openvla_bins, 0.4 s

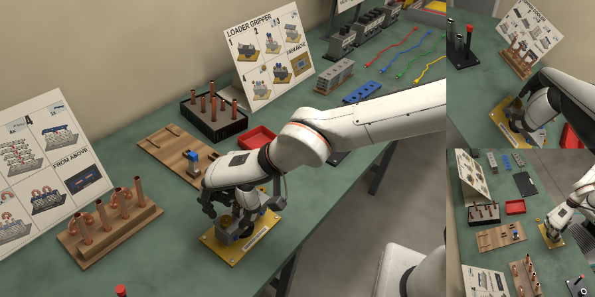R 10 153 764, 0 76 65, -92 -27 30, 32, tips 21 30 177, 22 104 178, 9 62 105, -14 58 93, -31 56 83. Base. Camera 724, 1 -75 -66

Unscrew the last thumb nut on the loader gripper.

150 145 109 128 145 143 59 128 128 128 128 127 128 128 128 128 128 128 128 129 127 129 128 128 128
